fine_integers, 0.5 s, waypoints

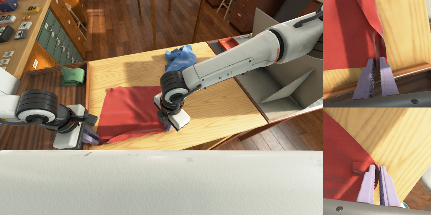R 329 -30 19, 0 0 -100, -81 -59 0, 10. L 273 269 17, -1 0 -100, -99 -11 1, 12. Base. Head 0 60. Camera 137 0 510, 50 0 -87, 0 -100 0
32873,-2984,1944,28015,-14159,9,986,27286,26945,1731,23351,-20944,-68,1219,0,0,0,14,10460

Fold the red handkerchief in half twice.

32871,-2982,2042,28021,-14148,12,2426,27281,26840,1851,23351,-20945,-63,2419,0,-8,-1,14,10457
